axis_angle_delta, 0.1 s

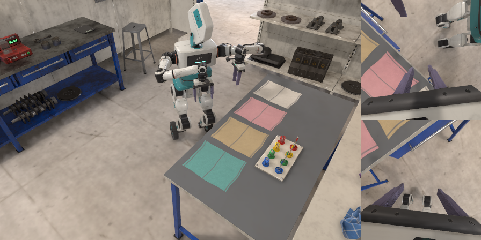R 459 -64 911, 4 7 -100, -8 -99 -7, 114. L 428 200 990, 0 0 -100, -100 1 0, 48. Base. Camera 1856 -591 2052, -72 18 -67, 26 97 -2

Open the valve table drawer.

right position: 2.7 -1.6 -1.5; rotation: 0.66 -0.34 -0.67 8.6; gripper: 10.4
left position: 0.0 0.0 0.0
